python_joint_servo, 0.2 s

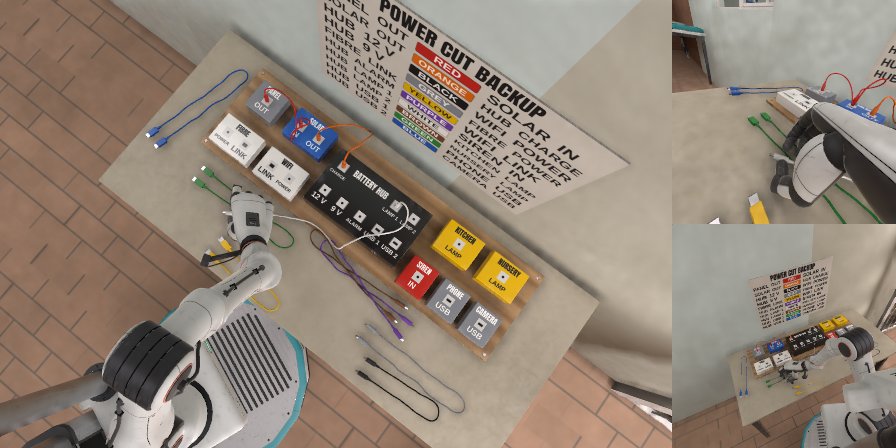R joints -28 30 130 -56 -47 69, 395 387 4, -27 35 -90, 59 80 13, 7, tips 24 46 155, 25 87 157, 9 61 105, -14 57 94, -30 55 84. Torso joints 487. Base. Camera 529 49 1277, 7 13 -99, 86 -51 0
arm.servo_j([-0.487, 0.524, 2.275, -0.982, -0.823, 1.203])
arm.gripper.move(0.007)
arm.move_thumb(0.024, 0.046, 0.155)
arm.move_index(0.025, 0.087, 0.157)
arm.move_middle(0.009, 0.061, 0.105)
arm.move_ring(-0.014, 0.057, 0.094)
arm.move_little(-0.030, 0.055, 0.084)
torso.move(0.487)
base.move(0.000, 0.000, 0.000)

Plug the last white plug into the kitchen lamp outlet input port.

arm.servo_j([-0.486, 0.526, 2.276, -0.979, -0.824, 1.200])
arm.move_thumb(0.025, 0.046, 0.155)
arm.move_middle(0.009, 0.062, 0.106)
arm.move_ring(-0.014, 0.058, 0.093)
